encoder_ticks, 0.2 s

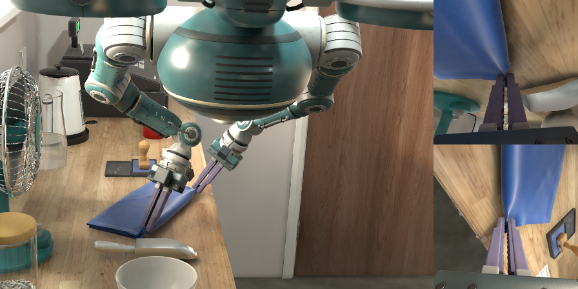R joints 52 10 -90 47 -89 34 -126, 402 20 26, 18 52 -83, 43 72 54, 4. L joints 57 17 -114 86 -103 86 49, 159 155 26, -39 39 -83, -53 -84 -14, 4. Torso joints 770. Camera -1272 170 697, 94 -11 -31, -10 -99 5
2642,2157,1028,2587,1038,2432,616,4,2701,2239,753,3023,880,3023,2604,4,770

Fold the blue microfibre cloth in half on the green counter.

2644,2158,1027,2589,1036,2432,620,0,2702,2241,754,3025,881,3023,2604,2,770
